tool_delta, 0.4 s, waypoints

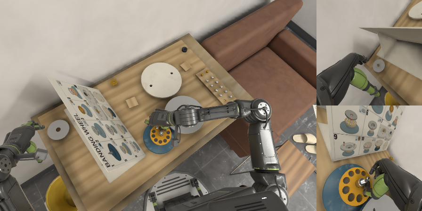R 56 837 263, -1 100 1, -95 -1 30, 13, tips 18 27 107, 17 66 108, 6 44 67, -10 41 60, -21 40 54. L -361 685 148, 1 100 0, 22 0 -98, 96, tips 15 12 123, 21 -106 124, 4 -106 125, -13 -107 122, -28 -104 102. Base. Camera 904, 7 91 41, 100 -8 0

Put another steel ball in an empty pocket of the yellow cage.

R486488487500500500497t500502499i500500500m500499506r500500503l500499504 L500500500500500500500 B500500500
